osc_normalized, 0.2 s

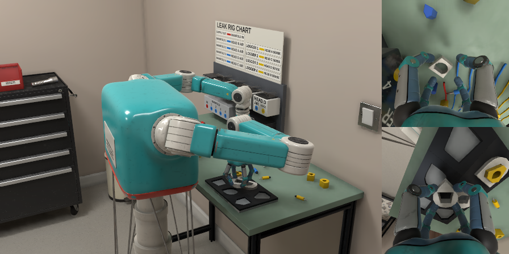R 304 -108 50, 0 0 -100, 100 -4 0, 42, tips 0 -28 123, 28 0 122, 0 28 122, -27 0 122. L 498 232 50, 7 1 -100, -62 -79 -5, 58, tips 0 36 123, 36 0 123, 0 -35 123, -36 0 123. Base. Camera -304 -1295 752, 32 88 -35, 94 -35 -2

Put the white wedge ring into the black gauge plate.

[-0.129, 0.018, -0.007, 0.000, 0.011, 0.195, 0.57, 0.000, 0.000, 0.000, 0.000, 0.000, 0.000, 0.000, 0.000, 0.000, 0.000, 0.000, 0.000, 0.059, 0.084, -0.041, -0.004, -0.005, 0.087, 0.08, 0.000, 0.000, 0.000, 0.000, 0.000, 0.000, 0.000, 0.000, 0.000, 0.000, 0.000, 0.000, 0.000, 0.000, 0.000]
